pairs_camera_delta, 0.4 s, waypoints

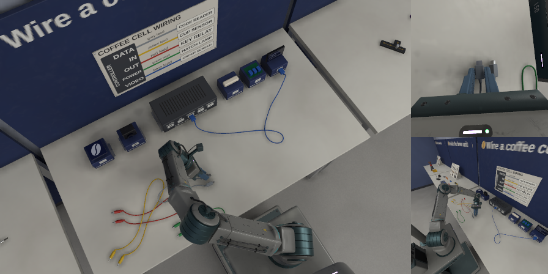R -5 158 1461, 57 46 68, 39 58 -72, 18. Base. Camera 1441, -1 -36 -93

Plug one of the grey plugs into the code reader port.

position x=+3 y=+7 z=-5 rotation rx=+15.5 ry=-7.4 rz=+2.7 grip=-1
